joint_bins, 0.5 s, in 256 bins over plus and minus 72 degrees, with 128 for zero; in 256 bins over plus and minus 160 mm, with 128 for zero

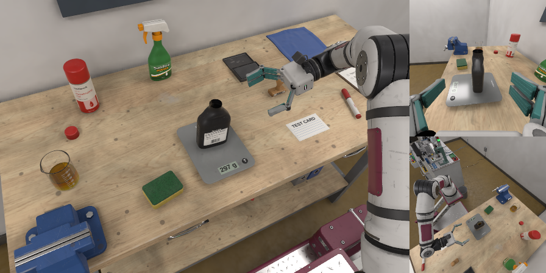R joints 112 46 -16 85 66 102 40, 192 -532 172, 94 -11 -34, -11 -99 0, 120. Torso joints 405. Camera 610 -82 743, -31 -53 -79, -89 45 5

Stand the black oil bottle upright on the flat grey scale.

done
